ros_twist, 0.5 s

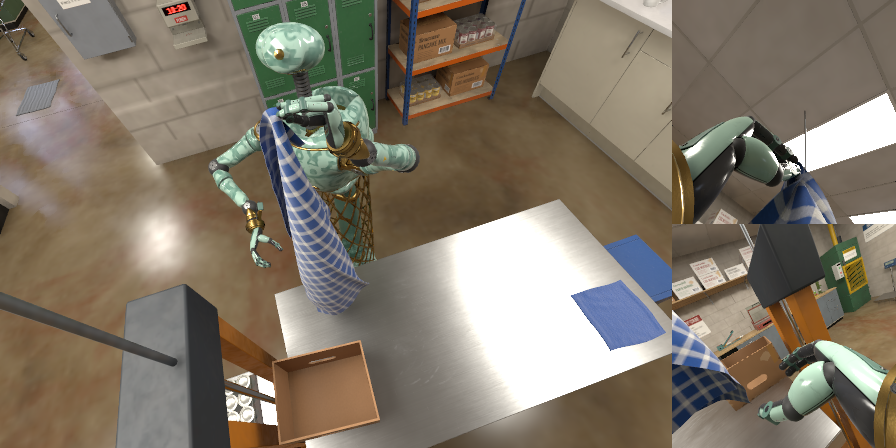R 428 24 211, 8 95 -30, 100 -8 0, 51, tips 13 8 105, 18 71 106, 3 72 105. L 405 229 818, 62 -69 38, -1 -50 -87, 0, tips 12 -28 105, 18 -39 104, 3 -40 105. Camera 722 527 1122, -44 -34 -83, -46 88 -11

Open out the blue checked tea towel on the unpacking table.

right_twist: {linear: {x: -0.001, y: 0.080, z: -0.046}, angular: {x: 0.38, y: -0.03, z: 0.04}}
right_gripper: {position: 0.050}
right_thumb: {thumb_x: 0.000, thumb_y: -0.010, thumb_z: 0.000}
right_index: {index_x: 0.000, index_y: 0.001, index_z: -0.002}
right_middle: {middle_x: 0.000, middle_y: 0.002, middle_z: -0.002}
left_twist: {linear: {x: -0.059, y: -0.024, z: 0.050}, angular: {x: 0.00, y: 0.00, z: 0.00}}
left_gripper: {position: 0.000}
left_thumb: {thumb_x: 0.000, thumb_y: 0.000, thumb_z: 0.000}
left_index: {index_x: 0.000, index_y: 0.000, index_z: 0.000}
left_middle: {middle_x: 0.000, middle_y: 0.000, middle_z: 0.000}
